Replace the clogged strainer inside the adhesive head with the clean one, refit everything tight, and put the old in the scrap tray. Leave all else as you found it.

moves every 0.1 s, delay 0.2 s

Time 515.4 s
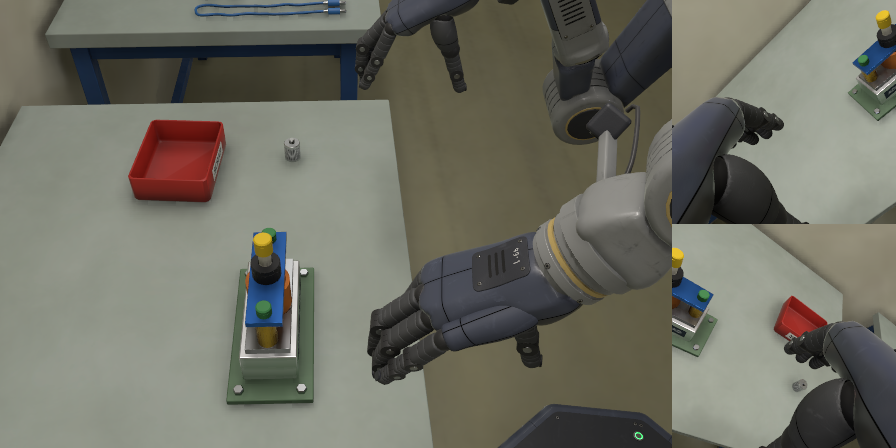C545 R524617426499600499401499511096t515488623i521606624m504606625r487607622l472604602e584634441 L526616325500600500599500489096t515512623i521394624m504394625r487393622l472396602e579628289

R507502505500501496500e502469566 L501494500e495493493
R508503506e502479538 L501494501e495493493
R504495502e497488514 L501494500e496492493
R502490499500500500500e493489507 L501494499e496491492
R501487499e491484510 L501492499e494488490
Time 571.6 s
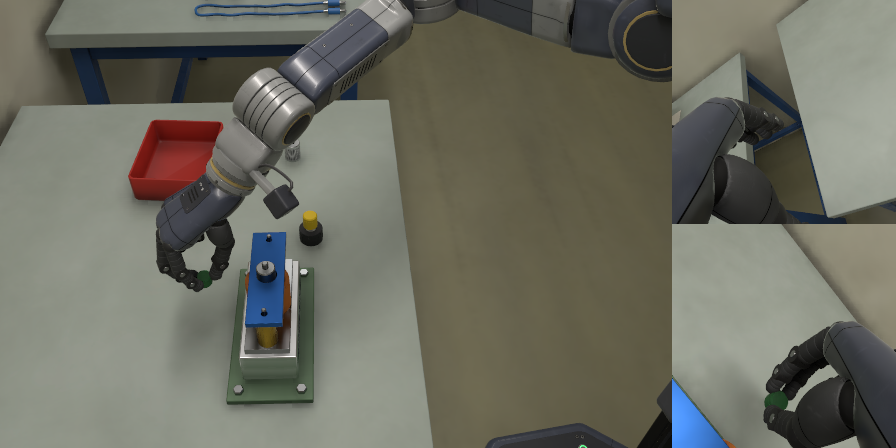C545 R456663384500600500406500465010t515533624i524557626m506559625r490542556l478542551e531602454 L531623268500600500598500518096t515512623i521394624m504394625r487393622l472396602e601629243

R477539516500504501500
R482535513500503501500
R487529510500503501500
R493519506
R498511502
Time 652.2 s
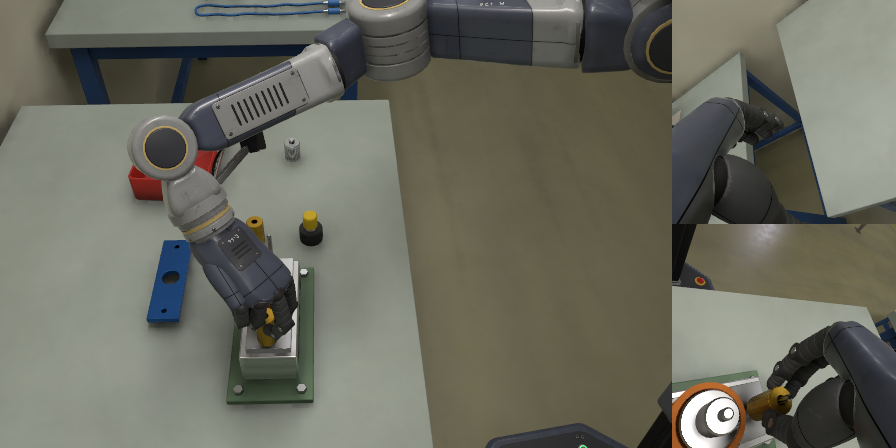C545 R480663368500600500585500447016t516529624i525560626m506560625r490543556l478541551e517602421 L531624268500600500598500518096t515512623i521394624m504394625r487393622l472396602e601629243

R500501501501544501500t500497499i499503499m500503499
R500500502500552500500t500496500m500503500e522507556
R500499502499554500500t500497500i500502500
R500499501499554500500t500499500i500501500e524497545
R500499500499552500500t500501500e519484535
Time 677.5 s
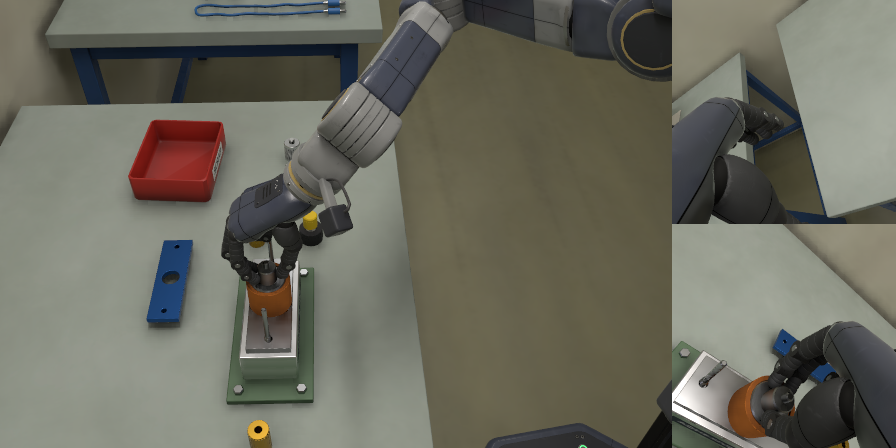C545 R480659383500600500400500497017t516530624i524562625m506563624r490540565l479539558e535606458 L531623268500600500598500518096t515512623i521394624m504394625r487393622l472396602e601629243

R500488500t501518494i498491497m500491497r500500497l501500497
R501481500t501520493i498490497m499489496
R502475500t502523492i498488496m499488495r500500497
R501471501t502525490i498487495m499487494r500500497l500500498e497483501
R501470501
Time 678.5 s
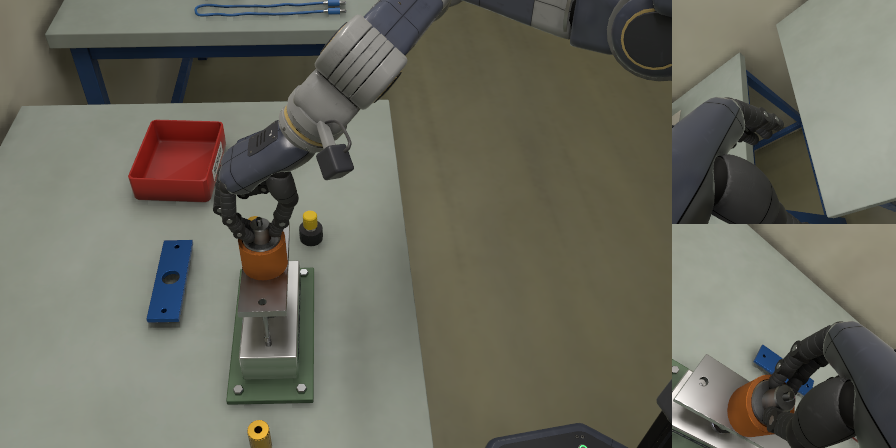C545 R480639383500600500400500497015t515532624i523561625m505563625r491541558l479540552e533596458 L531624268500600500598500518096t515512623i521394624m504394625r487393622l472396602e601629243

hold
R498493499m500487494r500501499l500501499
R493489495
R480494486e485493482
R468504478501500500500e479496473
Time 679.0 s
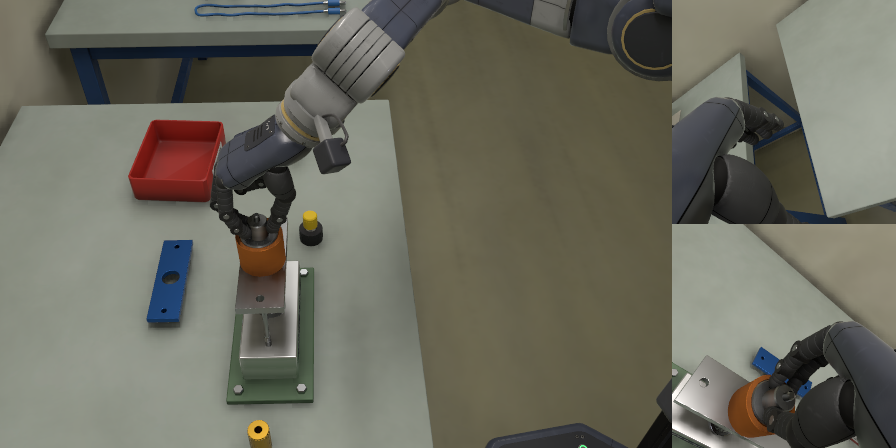C545 R478637382500600500400500497015t515532624i523561625m505563625r490542556l478541551e532595457 L531623269500600500598500518096t515512623i521394624m504394625r487393622l472396602e601629243

R464517475501500501500e479506468
R464527475e482512468
R467534477501500501500e484515466
R468536479e486518464
R469537479501500502500e489517464
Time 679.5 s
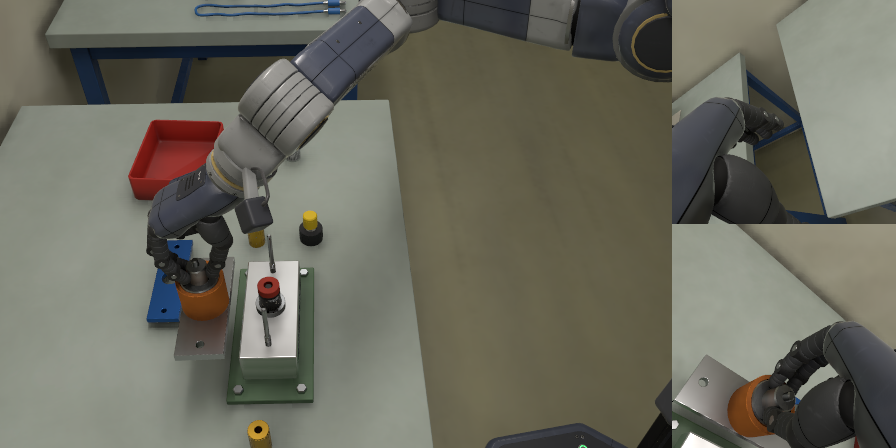C545 R458649368501600501400501497015t515532624i523561625m505563625r490542556l478541551e522598440 L531624268500600500598500518096t515512623i521394624m504394625r487393622l472396602e601629243

R471538480e491517463
R479537486e495517470
R488534492e499516479
R495524497e500512487
R499514500e501508494
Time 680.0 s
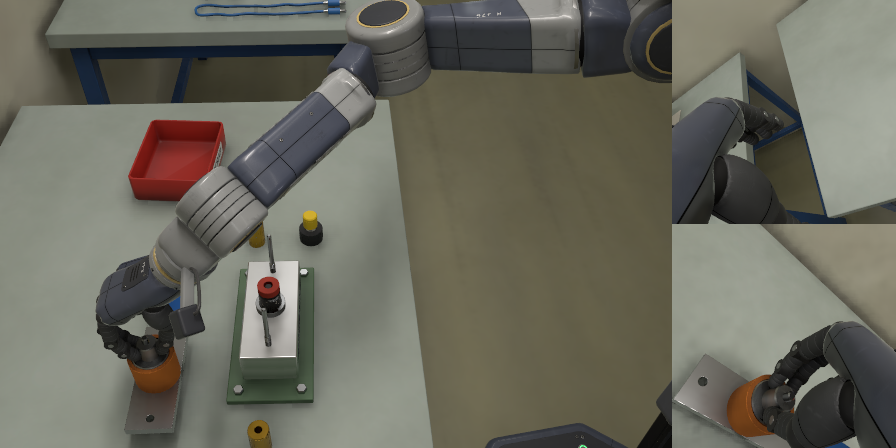C545 R445670359500600503400500497015t515532624i523561625m505563625r490542556l478541551e518607423 L531624268500600500598500518096t515512623i521394624m504394625r487393622l472396602e601629243

R501505501e500504497
hold
hold
hold
R501500501t500513496i499494498m500493497
Rt500501500i500499500m500499500
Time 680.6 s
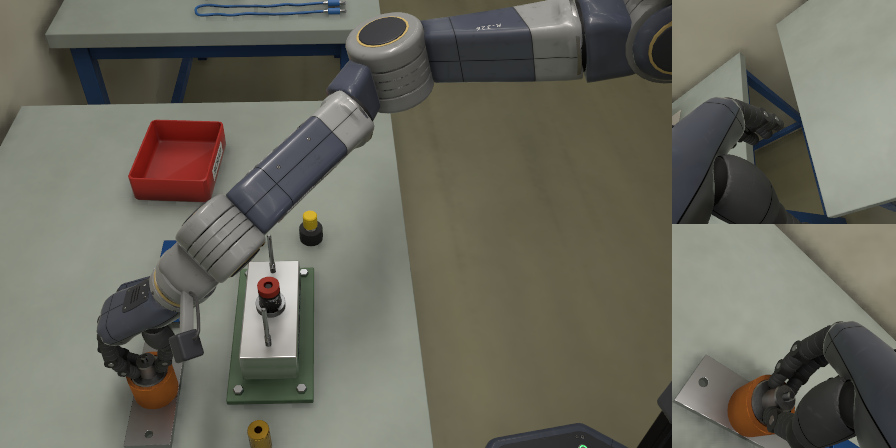C545 R444674359499600502400499497015t515532624i523561625m505563625r490542556l478541551e518609422 L531624268500600500598500518096t515512623i521394624m504394625r487393622l472396602e601629243

Rt500499500i500502500m500502500
Rt500498500i500503500m500503500
Rt500497500i500504500m500504500
Rt500491500i500508500m500508500r500499502l500499501
Rl500498505
Rt500494500m501504500r500499506
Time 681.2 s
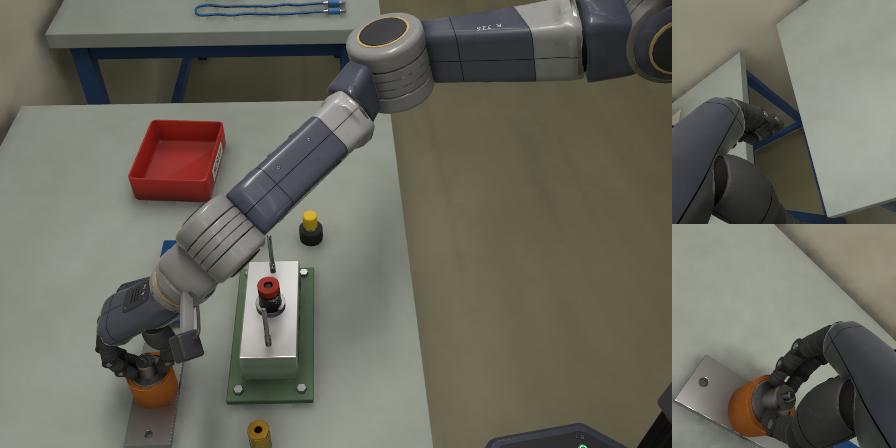C545 R444674359499600502400499497025t515527624i524566625m505568625r490542556l478541551e518610421 L531624268500600500598500518096t515512623i521394624m504394625r487393622l472396602e601629243

Ri500502500
hold
R501491501r500500502l501500502
R501477501r500500502
R507470505500498500500t500498500i500503500m500502500r500500502
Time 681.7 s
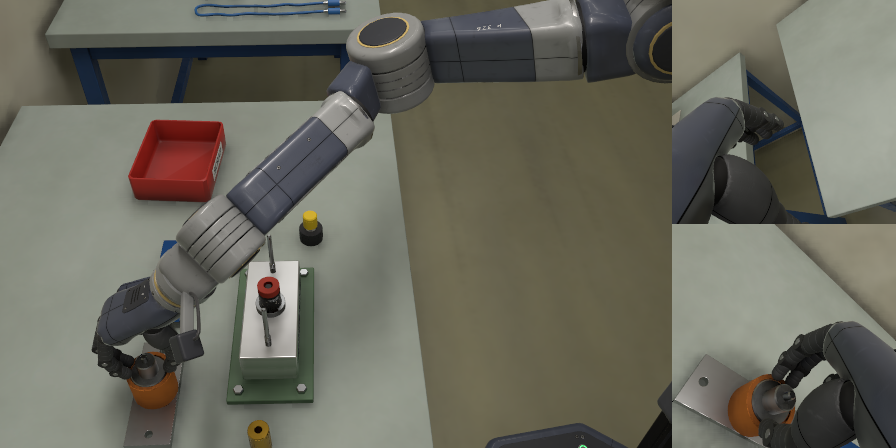C545 R444673359499600502400499497036t515521624i524571625m506572625r490541562l478539556e518609422 L531624268500600500598500518096t515512623i521394624m504394625r487393622l472396602e601629243

R519472512500493500500r500500502l500500502e504488527
R529478520500487500500r500500502e511491542
R538485527499481499500l500500502e519496551
R544490530499478498500e526499554
R545491530499477498500e532499553
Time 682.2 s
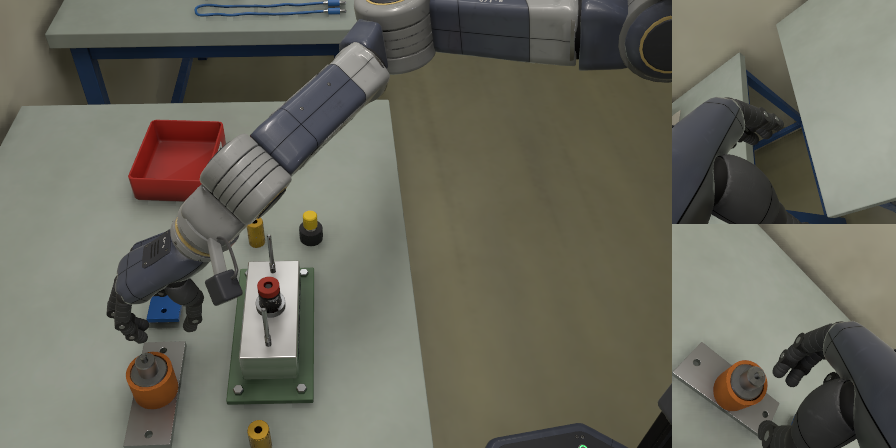C545 R456660367498600502402499478040t515519624i524574625m506574625r490541565l479539559e523604440 L531624268500600500598500518096t515512623i521394624m504394625r487393622l472396602e601629243

R543491528499479498500e532499544
R539492526499483499500e532498537
R531494520499488499500
R520496512499494499500
R511498506500498499500
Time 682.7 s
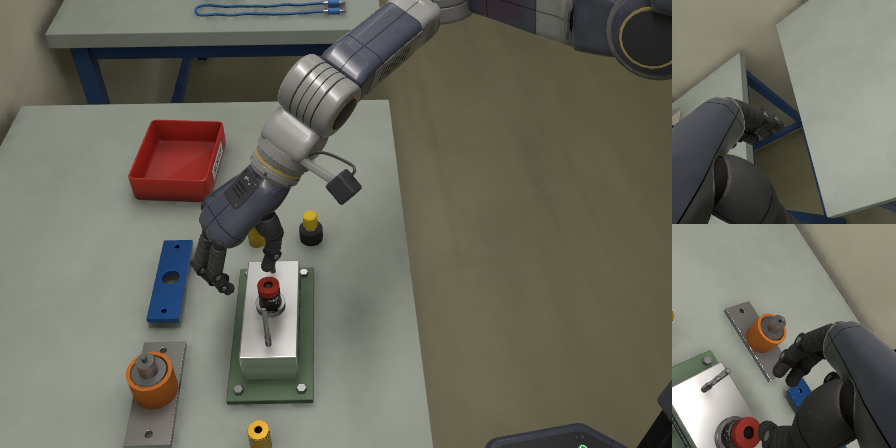C545 R477655381499600500415499447040t515519624i524574625m506574625r490541566l479539559e540603464 L531623269500600500598500518096t515512623i521394624m504394625r487393622l472396602e601629243

hold
hold
hold
hold
R501511500
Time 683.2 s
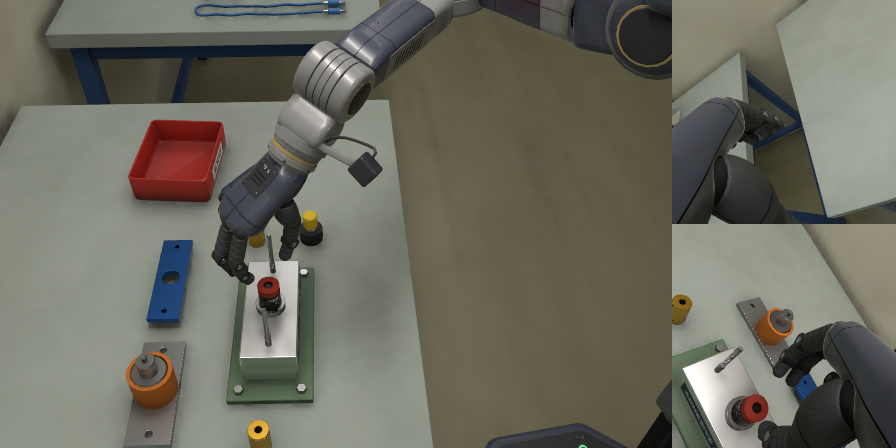C545 R479655383500600500416500445040t515519624i524574625m506574625r490541566l479539559e542603465 L531624268500600500598500518096t515512623i521394624m504394625r487393622l472396602e601629243

R501522500
R501527500
R501526500e502512498
R501519500
R501512500
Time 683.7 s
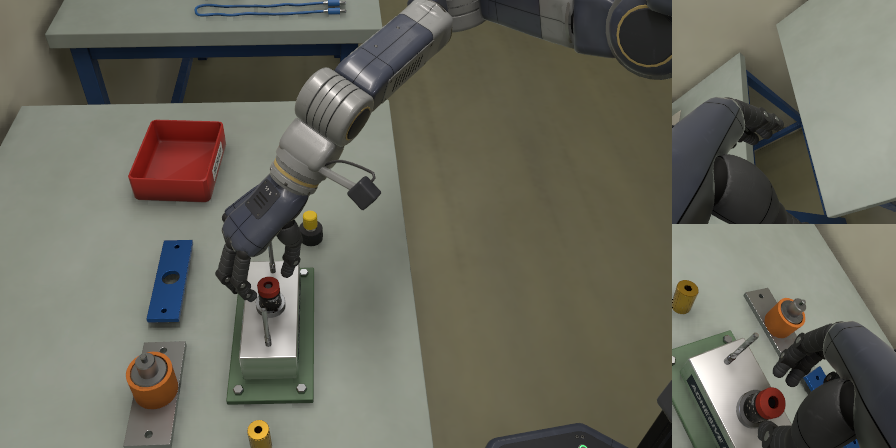C545 R479666383500600500416500445040t515519624i524574625m506574625r490541566l479539559e543609464 L531623268500600500598500518096t515512623i521394624m504394625r487393622l472396602e601629243

R502506500
hold
hold
Rt500504500i500497500m500496500
Rt500505500
Rt500505500i500496500m500495500
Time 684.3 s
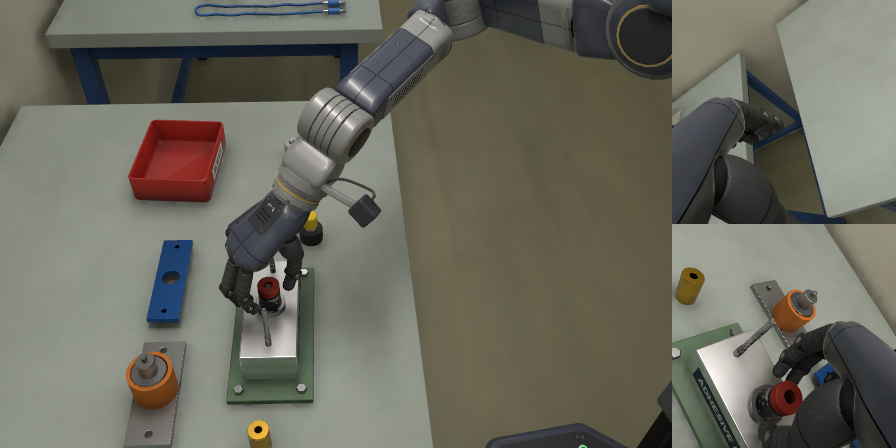C545 R480669383500600500416500445039t515520624i524574625m506573625r490541566l479539559e543611464 L531623268500600500598500518096t515512623i521394624m504394625r487393622l472396602e601629243

Rt500504500i500497500m500495500
Rt500504500i500497500m500495500
Ri500497500m500495500
Rt500504500i500497500m500495500
Rt500499500i500497500m501500500
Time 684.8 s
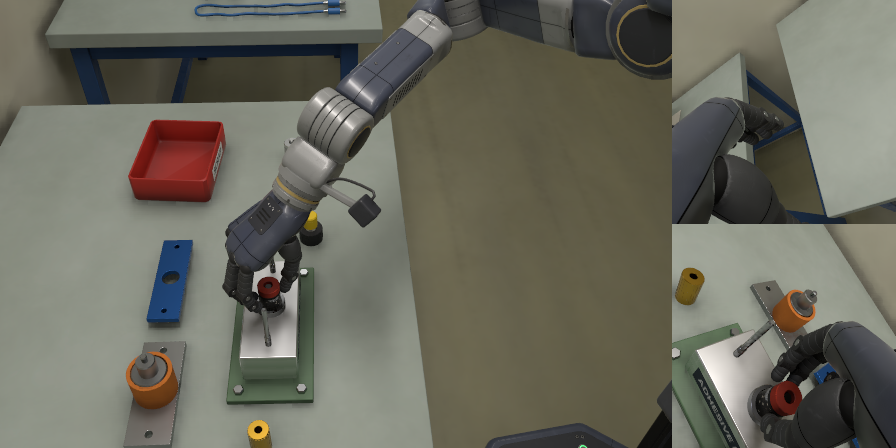C545 R480669383500600500416500445027t515526624i524569625m506566625r490541566l479539559e543611464 L531623268500600500598500518096t515512623i521394624m504394625r487393622l472396602e601629243

Ri500497501m500501500
Ri500497501
Ri500496500
Ri500494500
Ri500494500
Rt500504499i500498499m500498499
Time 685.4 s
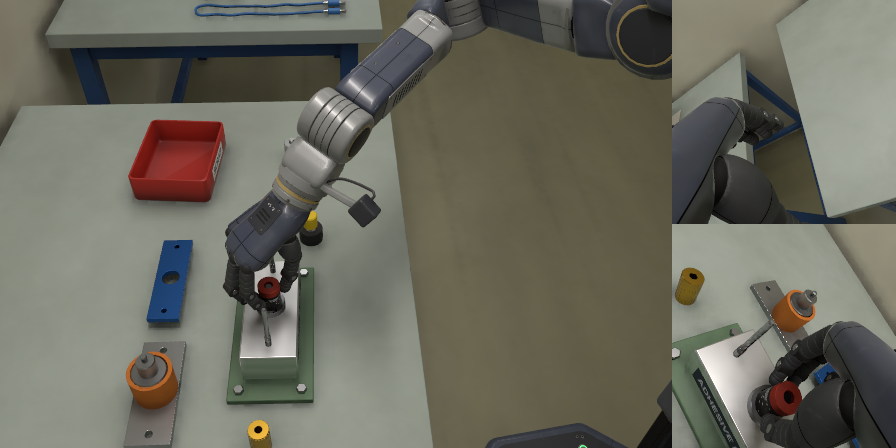C545 R480669383500600500416500445025t515525624i524564626m506566625r490541566l479539559e543611464 L531623268500600500598500518096t515512623i521394624m504394625r487393622l472396602e601629243

R501494501t501509498i499497498m500496498r500500498l500500498
R501486502t501511498i499496498m500495499r500500497l501500497
R500474506500502500500t501509498
R500464512500505500500t501510498i499494498m500496499r500500497l501501497e502481508
R500460522500508500500t501512498i499492498m500494498r500500497e507477512
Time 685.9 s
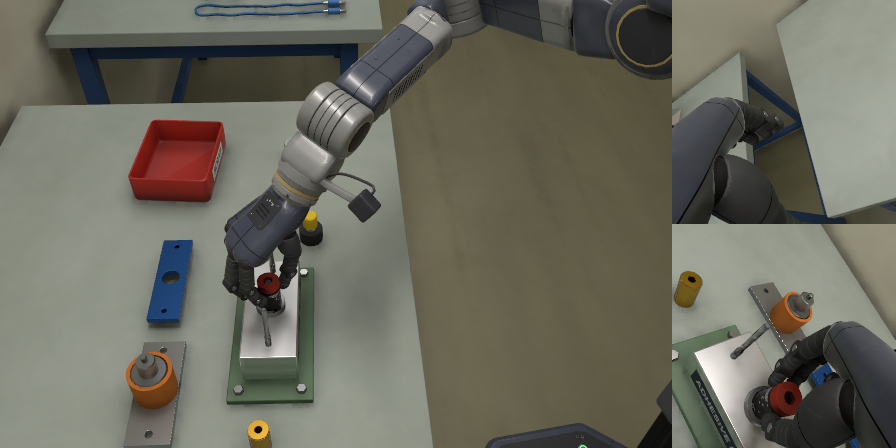C545 R479665383500600500416500445022t515527624i524563625m506564625r490541564l479539557e543608465 L531623268500600500598500518096t515512623i521394624m504394625r487393622l472396602e601629243

R499463532500511500500t501513497l500500498e513480514
R499478541500513500500t501514497i499492498m500493498r500500497l500500498e520488516
R498496547500513500500l500500498e525498516
R498513548500514500500r500501497l500501498e525506513
R498524545500515500500l500501498e524513510
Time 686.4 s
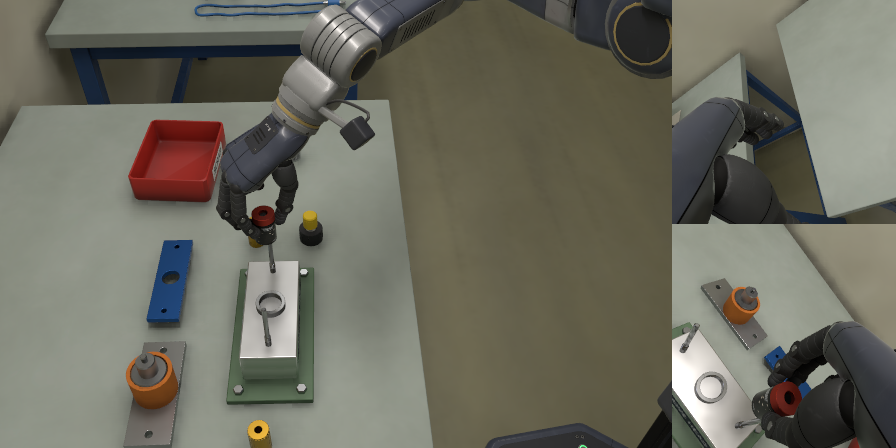C545 R478649397500600500408500460021t515527624i524562626m507564625r490541560l479540554e549600472 L531623268500600500598500518096t515512623i521394624m504394625r487393622l472396602e601629243

R498529542500516500500r500501498e520515506
R499530541500516500500t502514496r499501498
R499531540500514500500t502515496i498492497m499493497l500501499
R499531540501513500500t502514496r499501499
R499531540501513500500r500501499e514515500
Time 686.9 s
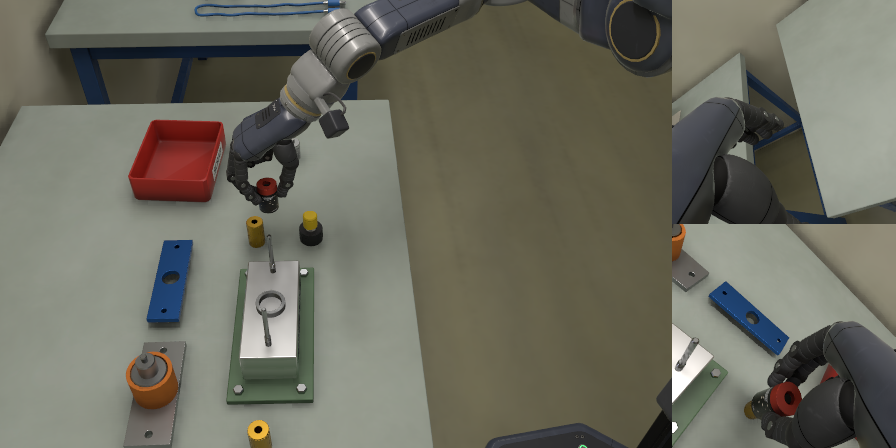C545 R476663424500600499400500491021t515527624i524562626m507564625r490542557l479541552e565609478 L531623268500600500598500518096t515512623i521394624m504394625r487393622l472396602e601629243

R499531539500512500500e512513499
R499528532500509501500t501516495i499491497e509513498
R499523524501506501500t501518495i499490497m500492497
R500516514t502520494m500491496
R501510506500501500500t501514497i499492498m500494498
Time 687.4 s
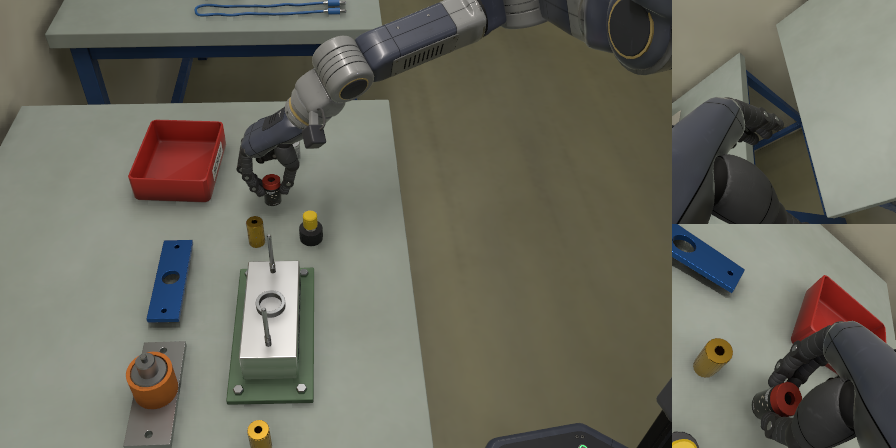C545 R475681445500600499401500512020t515527624i524562625m506563625r490543556l478542551e571617477 L531623269500600500598500518096t515512623i521394624m504394625r487393622l472396602e601629243

R501504502
R501501500
Rt501514496
Rm500494497
Rt501512497i498494498m500495498
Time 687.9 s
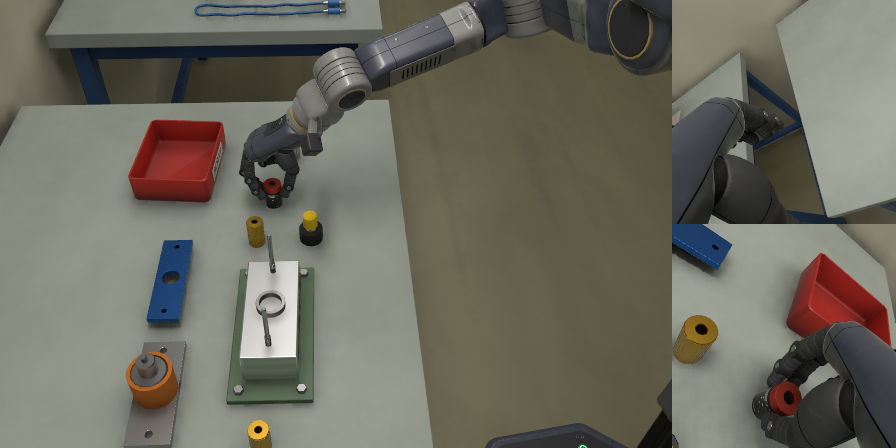C545 R475684447500600500401500514020t515527624i525562626m506563625r490543556l478542551e572618477 L531623268500600500598500518096t515512623i521394624m504394625r487393622l472396602e601629243

Rt500504499i499498499m500498499
Rt500499500i500501500m500501500
Rt500498500i501502500m500502500
Rt500497500i500503500m500503500
Rt500496500i500504500m500504500
Rt500492500i500511500m500509500r500498504l500498504
Rt500495500i500509500r500499504l500499503
Ri499506500r500498507l501498506
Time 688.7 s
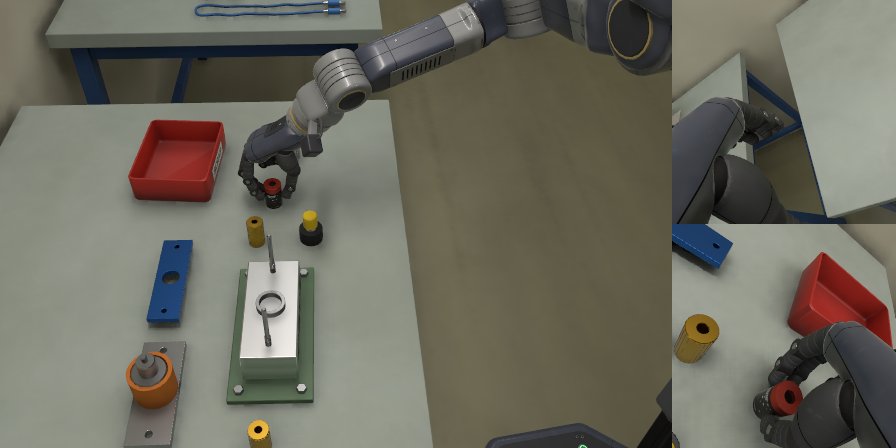C545 R475685447500600500401500514029t515523624i524566626m506568625r490543556l478542551e572618477 L531623269500600500598500518096t515512623i521394624m504394625r487393622l472396602e601629243

Rl500500503
R501497500r500500504l500500503
R501487500r500500502l500500502
R501475501500501500500i500501500m500501500r500500502
R501469501500505500500r500500502e497485505
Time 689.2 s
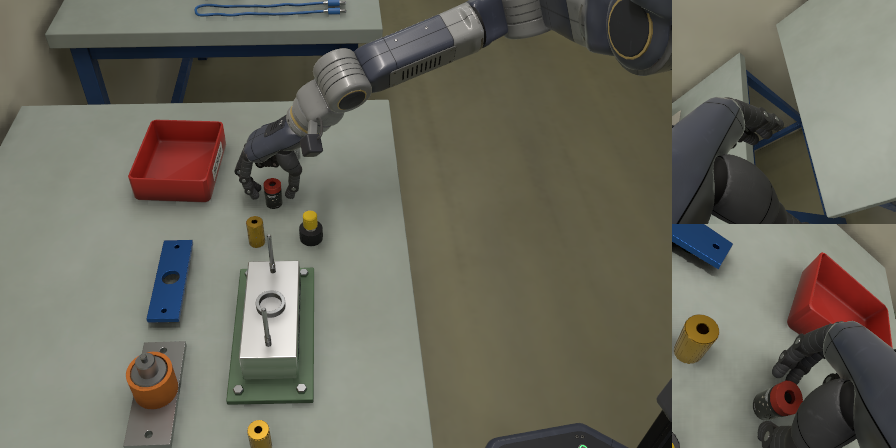C545 R475684447500600500401500514041t515519624i524574626m506575625r490540563l478540557e572618477 L531623269500600500598500518096t515512623i521394624m504394625r487393622l472396602e601629243

R501468500500508500500r500500502l501500501e495485504
R500476499500506500500
R500486499l500499501
R501495500l500499501
hold
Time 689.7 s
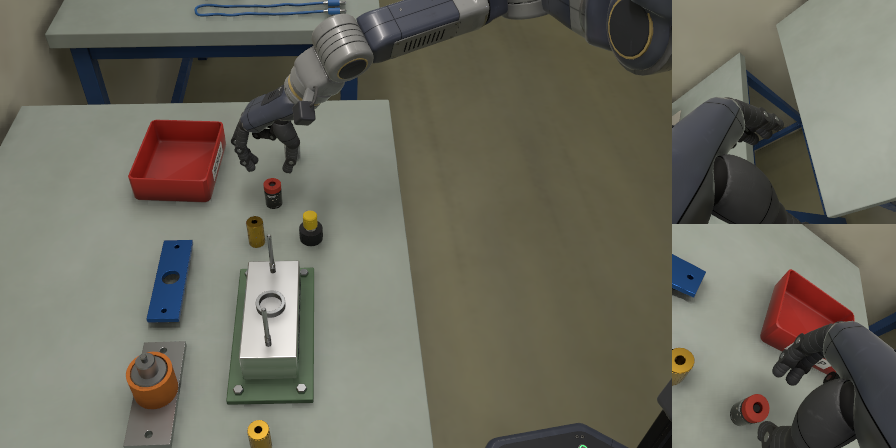C545 R475670448500600500403500523042t515519624i524575626m506576625r490540566l479540559e571612479 L531623268500600500598500518096t515512623i521394624m504394625r487393622l472396602e601629243

hold
R501499500
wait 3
R500499499
hold
R501499500
